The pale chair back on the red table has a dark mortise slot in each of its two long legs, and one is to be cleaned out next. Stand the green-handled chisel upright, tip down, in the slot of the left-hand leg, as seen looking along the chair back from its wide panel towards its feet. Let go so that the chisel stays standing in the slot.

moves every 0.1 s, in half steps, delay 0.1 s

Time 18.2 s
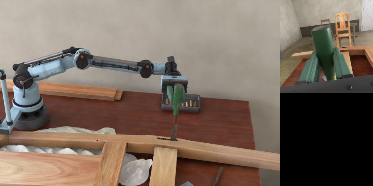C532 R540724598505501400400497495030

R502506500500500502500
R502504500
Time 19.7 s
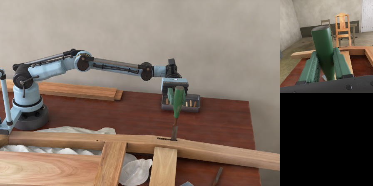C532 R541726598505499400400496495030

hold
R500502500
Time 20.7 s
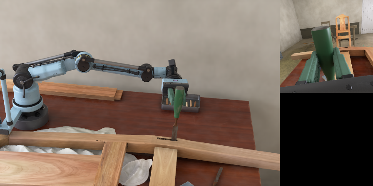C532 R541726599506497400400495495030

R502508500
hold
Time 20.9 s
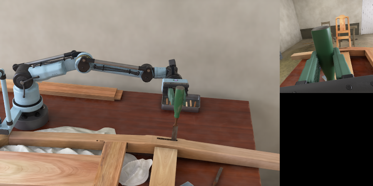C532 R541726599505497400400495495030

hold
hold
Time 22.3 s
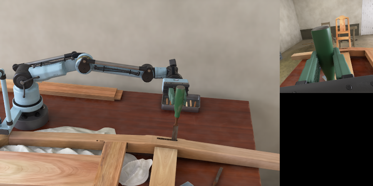C532 R542726600505496400400494495030

R500500500500500500488
hold
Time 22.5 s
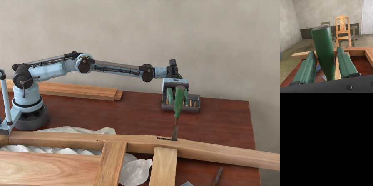C532 R542727600505497400400494495044

hold
hold
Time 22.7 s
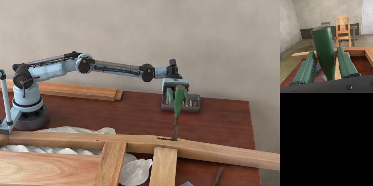C532 R542727600505497400400494495044

hold
hold
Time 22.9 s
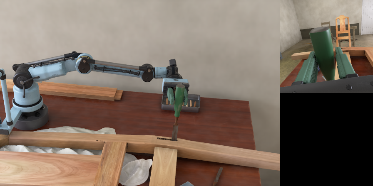C532 R542727600505497400400494495032

R500500500500500500504
hold
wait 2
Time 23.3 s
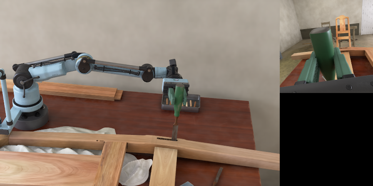C532 R542727600505497400400494495032

hold
hold
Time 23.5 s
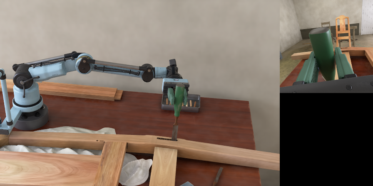C532 R542727600505497400400494495036

R500500500500500500506
hold
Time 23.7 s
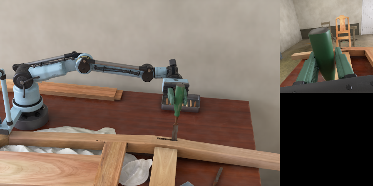C532 R542727600505497400400494495036

R500500500500500500508
hold
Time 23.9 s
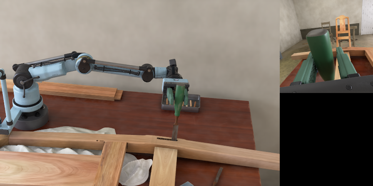C532 R542727600505497400400494495042

R498500500500500500510
hold
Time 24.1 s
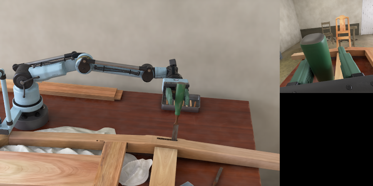C532 R542727600505497400400494495050

R500500500
hold
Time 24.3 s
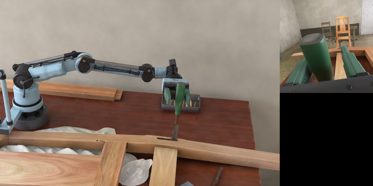C532 R541726600505497400400494495060

hold
hold
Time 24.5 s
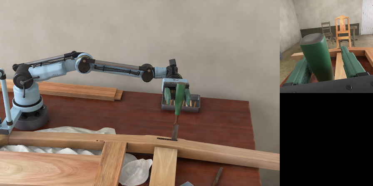C532 R542727600506497400400494495060

R500498504500500500508
R501498510500500500516
R501496518
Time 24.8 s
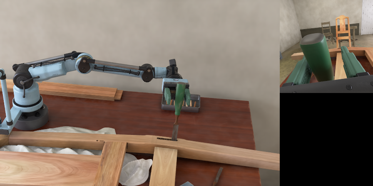C532 R542726600505497400400494495060

R498496526500500500522
R497492534
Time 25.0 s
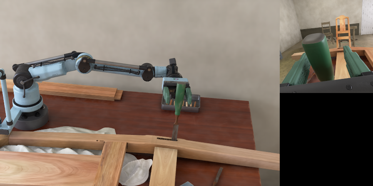C532 R542726602505497400400494495076

R499492542500500500508
R498490546
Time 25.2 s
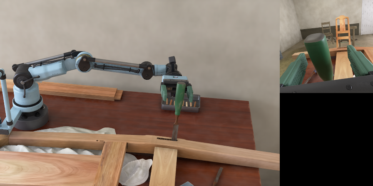C532 R541725605506497400400494495084

R498490550
R498490552
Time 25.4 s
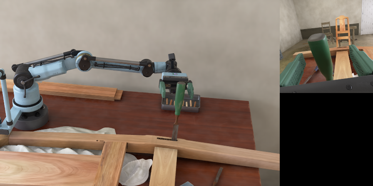C532 R541725610506497400400494495092

R500490552
R500490552
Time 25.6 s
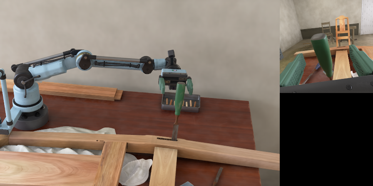C532 R541723615506497400400494495092

R500490550
R498490546
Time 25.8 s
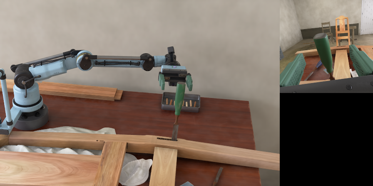C532 R541722620506497400400494495092

R499490542
R497492536
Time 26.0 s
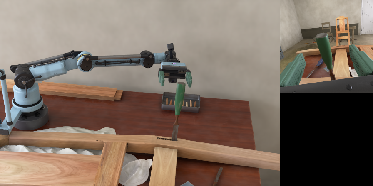C532 R541721625506497400400494495092

R497494532
R498498522
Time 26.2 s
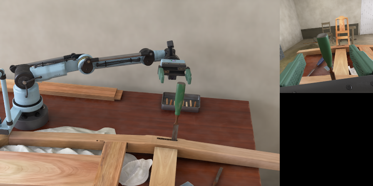C532 R540721629506497400400494495092

R499500516
R499500508500500500500
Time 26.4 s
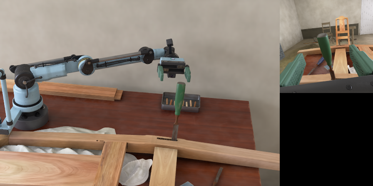C532 R540720631506497400400494494092

hold
hold
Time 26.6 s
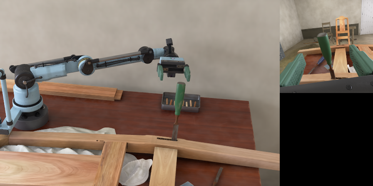C532 R540720633506497400400494494092

hold
hold
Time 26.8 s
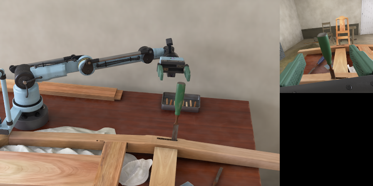C532 R540720633506497400400494494092

hold
hold
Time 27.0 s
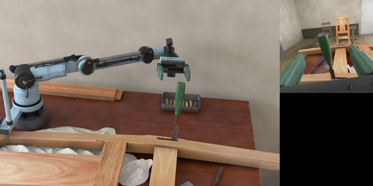C532 R540720633506497400400494494092

hold
hold
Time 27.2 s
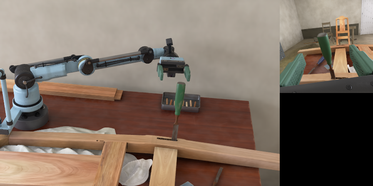C532 R540720632506497400400494494092

hold
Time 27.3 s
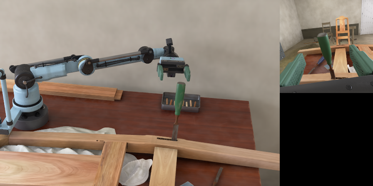C532 R540720632506497400400494494092

hold
hold
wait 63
done
